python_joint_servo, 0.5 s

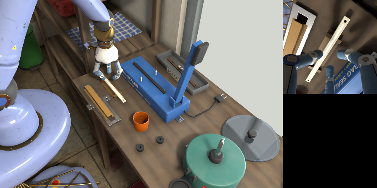R joints -5 29 12 118 -9 34 23, 444 105 858, -1 1 -100, 100 -1 -1, 33, tips 0 -25 146, 21 12 146, -21 13 147. Torso joints 519. Base. Camera 112 -604 1562, 39 56 -73, 82 -57 0
arm.servo_j([-0.082, 0.498, 0.211, 2.067, -0.159, 0.598, 0.406])
arm.gripper.move(0.033)
arm.move_thumb(0.000, -0.025, 0.146)
arm.move_index(0.021, 0.012, 0.146)
arm.move_middle(-0.021, 0.013, 0.147)
torso.move(0.519)
base.move(0.000, 0.000, 0.000)

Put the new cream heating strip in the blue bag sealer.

arm.servo_j([-0.051, 0.558, 0.184, 2.101, -0.181, 0.503, 0.373])
arm.move_index(0.020, 0.012, 0.146)
